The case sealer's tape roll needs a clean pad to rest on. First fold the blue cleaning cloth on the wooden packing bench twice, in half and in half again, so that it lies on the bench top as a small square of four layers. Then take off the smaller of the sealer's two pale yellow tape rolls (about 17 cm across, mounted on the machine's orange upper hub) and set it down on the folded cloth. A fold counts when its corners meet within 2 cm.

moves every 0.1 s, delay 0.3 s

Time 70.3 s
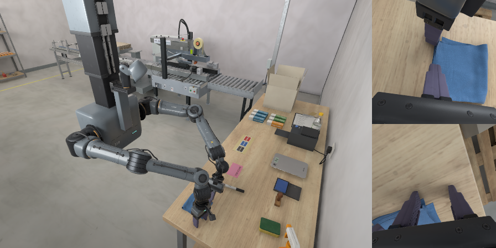C533 R521749408500600497426498433054e450656419 L534741430468578447415500552000e516654528

R499490504500514500500 L496496508497494502500
R498491508501523500500
R496492510501528500500 L499500500
R496493510501528499500 Le500498499
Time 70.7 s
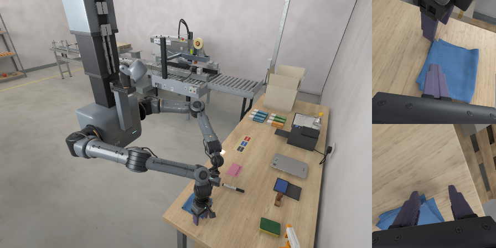C533 R521745408500600497424498435054e450653419 L531739435473573438409500541000e520653542

R497495510501524499500
R498496507501519500500
R499498505501511500500
hold
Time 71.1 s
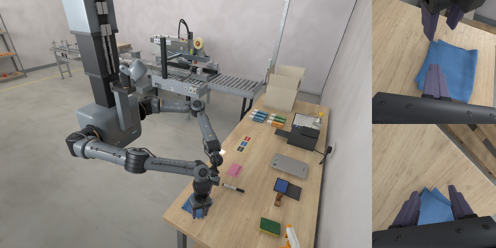C533 R520741413500600499403499474054e449652416 L531738436473573437408500539000e520653544

hold
hold
R498501499500496501503 L500501497
R497502497500491501507 L499502494500501500500
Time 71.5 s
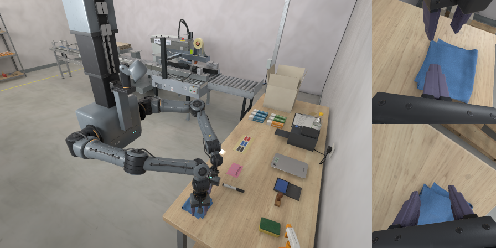C533 R519740415500600500401500488054e448652415 L531738436473573437408500539000e520653544

R495503495500485500500e496493493 L497503490499503501500
R492503494499480501510e496491490 L497504486499504501500
R492504493499477501500 L497505483499505500500
R491505494500475501503 L496506484500505500500
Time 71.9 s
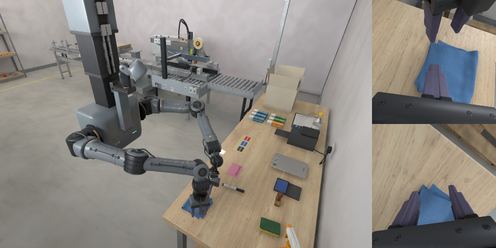C533 R518741414499600499402499478061e448652415 L530739434472573437408500540000e520653542

R491504494500475501500 L497504484499504500500
R492505493500476501500 L497505483499504500500
R492504494500476501500 L497505484499505500500
R492504494499478501500 L497505485499505501500
